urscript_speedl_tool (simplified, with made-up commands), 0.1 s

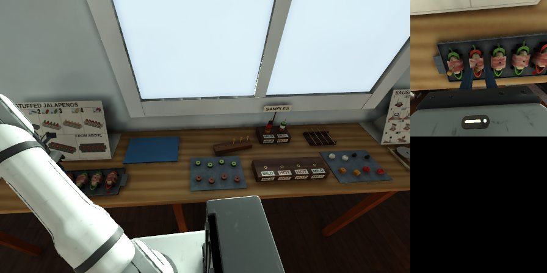R -635 664 443, 0 100 0, 100 0 7, 26. Base. Head -96 45. Camera 1573, 0 71 71, 100 0 0

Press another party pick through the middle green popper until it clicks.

speedl(in_tool([0.044, 0.242, -0.025, 0.00, 0.00, 0.00]), a=5)
rq_move(196)
set_base([0.000, 0.000, 0.00])
set_head([0.00, 0.00])
